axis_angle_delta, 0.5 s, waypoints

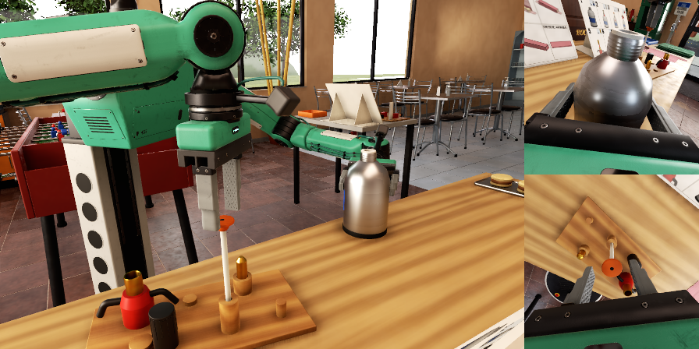R 565 -410 198, -1 0 -100, 8 -100 0, 54. L 700 -2 107, 1 -99 -15, -100 -1 0, 99. Camera 782 -759 370, -39 87 -29, 92 40 -4

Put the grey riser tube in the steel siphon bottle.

right position: -0.1 -0.1 -0.9; rotation: 0.09 -1.00 0.03 0.2; gripper: 2.7
left position: 0.0 0.0 0.0; rotation: 0.34 0.82 -0.46 0.1; gripper: 8.9
